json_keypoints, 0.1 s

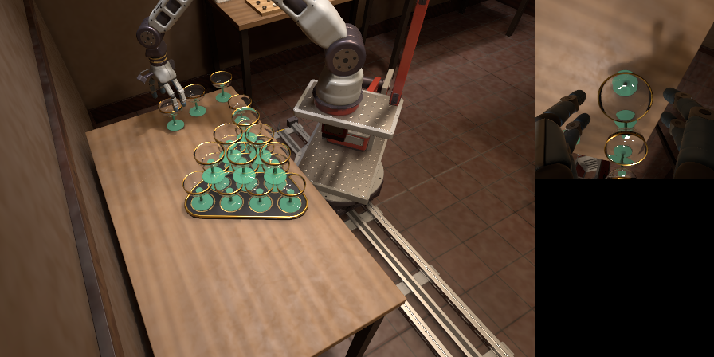R 504 -568 124, 0 0 -100, -31 -95 0, 103, tips 18 -60 147, 18 60 147, -18 60 147, -18 -59 147. Base. Camera 1377 217 927, -61 -28 -75, -39 92 -2
{"arm": {"points": [504.1, -568.2, 244.2, 523.3, -509.7, 124.2, 484.9, -626.8, 124.2], "thumb": [18.3, -59.7, 147.2], "index": [18.4, 59.5, 146.9], "middle": [-18.4, 59.9, 147.1], "ring": [-18.4, -59.2, 147.1]}, "base": [0.0, 0.0, 0.000]}

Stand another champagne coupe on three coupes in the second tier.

{"arm": {"points": [504.2, -568.5, 240.5, 523.7, -509.8, 120.4, 485.0, -627.5, 120.6], "thumb": [18.3, -60.3, 147.1], "index": [18.4, 59.7, 146.8], "middle": [-18.4, 60.3, 147.0], "ring": [-18.4, -59.5, 147.1]}}
